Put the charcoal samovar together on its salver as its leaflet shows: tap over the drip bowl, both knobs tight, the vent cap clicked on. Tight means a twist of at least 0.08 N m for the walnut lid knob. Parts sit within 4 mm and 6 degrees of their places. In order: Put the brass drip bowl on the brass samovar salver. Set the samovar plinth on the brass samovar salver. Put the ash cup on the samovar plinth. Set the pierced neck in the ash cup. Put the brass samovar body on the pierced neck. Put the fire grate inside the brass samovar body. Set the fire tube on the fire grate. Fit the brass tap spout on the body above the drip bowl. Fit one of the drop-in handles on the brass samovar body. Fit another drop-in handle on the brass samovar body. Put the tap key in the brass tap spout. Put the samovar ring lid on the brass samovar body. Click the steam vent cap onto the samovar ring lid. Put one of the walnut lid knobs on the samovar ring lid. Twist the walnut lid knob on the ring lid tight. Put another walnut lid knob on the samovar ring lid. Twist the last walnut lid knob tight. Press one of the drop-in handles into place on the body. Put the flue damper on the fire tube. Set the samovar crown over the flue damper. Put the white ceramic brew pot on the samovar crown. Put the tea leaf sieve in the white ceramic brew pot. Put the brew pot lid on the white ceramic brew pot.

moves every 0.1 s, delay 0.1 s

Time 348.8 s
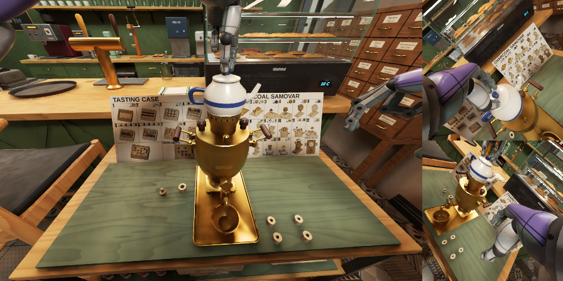C537 R572535298500600500453500588074t515503624i524591625m506591625r490540566e626531235 L507515336499600495479495402027t515474624i524432625m506433625r490460563e441497282 E492537

L500486500r500500503
L500478500
L500474500
L493478494
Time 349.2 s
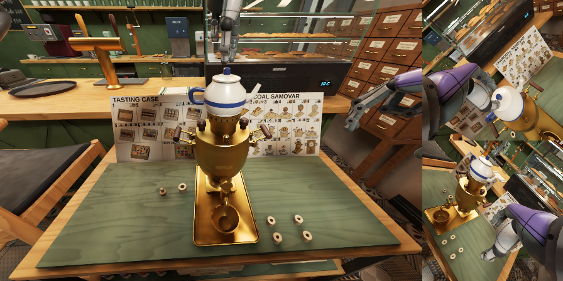C537 R572535298500600500453500588074t515503624i524591625m506591625r490540566e626531235 L507507336499600495479495402027t515474624i524432625m507432625r490460566e445493281 E492537

L480490485500502500500
L468504478501503500500e457503493
L461514473501503500500
L459521470500503500500
